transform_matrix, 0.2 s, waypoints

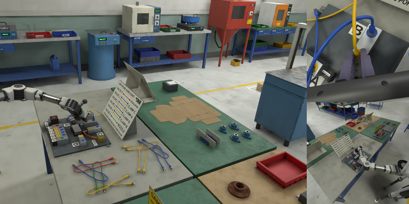R 928 140 71, 39 47 -79, 77 -64 -1, 12. Base. Camera 759 -1545 1003, 34 84 -43, 93 -35 5
matrix: 0.510 0.766 0.390 0.928 0.603 -0.642 0.473 0.140 0.613 -0.006 -0.790 0.071; gripper: 0.012
base: 0.000 0.000 0.000

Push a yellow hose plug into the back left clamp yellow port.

matrix: 0.503 0.766 0.400 0.928 0.603 -0.642 0.473 0.138 0.620 0.003 -0.785 0.071; gripper: 0.026
